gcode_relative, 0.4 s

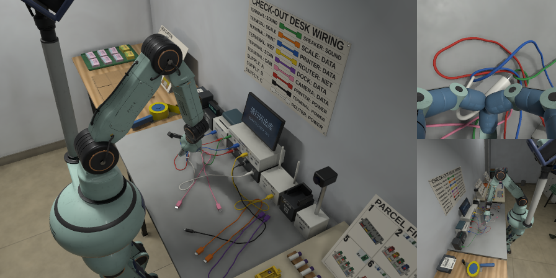R 382 151 98, 6 51 -86, 91 32 25, 1, tips 0 -9 133, 7 3 129, -7 6 134. Base. Camera -78 -919 1112, 36 68 -63, 88 -47 0

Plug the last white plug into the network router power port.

G91 G1 X20.9 Y-53.1 Z-0.6 A0.3 B0.0 C-16.5 S0.0
